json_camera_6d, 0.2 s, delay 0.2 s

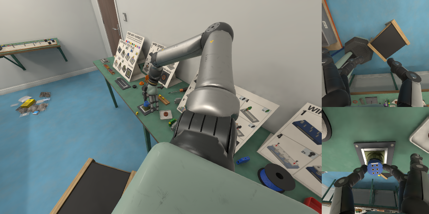R -91 -33 803, -28 76 59, 60 62 -51, 33, tips 0 -27 145, 23 86 142, 0 24 146, -23 87 141. L -426 294 234, 0 73 69, -47 -61 64, 57, tips 0 38 145, 23 -102 130, 0 -36 146, -23 -99 133. Base. Head -63 43. Camera 588, 0 -73 -69
{"right": {"position": [-0.091, -0.033, 0.803], "rotation": [0.747, -0.214, 0.629, 0.603, 0.617, -0.506], "gripper": 0.033, "thumb": [0.000, -0.027, 0.145], "index": [0.023, 0.086, 0.142], "middle": [0.000, 0.024, 0.146], "ring": [-0.023, 0.087, 0.141]}, "left": {"position": [-0.426, 0.294, 0.234], "rotation": [-0.884, 0.320, -0.342, -0.468, -0.607, 0.642], "gripper": 0.057, "thumb": [0.000, 0.038, 0.145], "index": [0.023, -0.102, 0.130], "middle": [0.000, -0.036, 0.146], "ring": [-0.023, -0.099, 0.133]}, "base": [0.000, 0.000, 0.000], "head": [-1.094, 0.756]}

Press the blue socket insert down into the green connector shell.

{"right": {"position": [-0.093, -0.042, 0.797], "rotation": [0.776, -0.278, 0.566, 0.604, 0.587, -0.540], "gripper": 0.018, "thumb": [0.000, -0.014, 0.141], "index": [0.023, 0.081, 0.144], "middle": [0.000, 0.006, 0.140], "ring": [-0.023, 0.083, 0.143]}, "left": {"position": [-0.426, 0.294, 0.233], "rotation": [-0.884, 0.319, -0.342, -0.468, -0.607, 0.642], "gripper": 0.057, "thumb": [0.000, 0.039, 0.144], "index": [0.023, -0.102, 0.130], "middle": [0.000, -0.036, 0.146], "ring": [-0.023, -0.103, 0.129]}, "base": [0.000, 0.000, 0.000], "head": [-1.093, 0.756]}
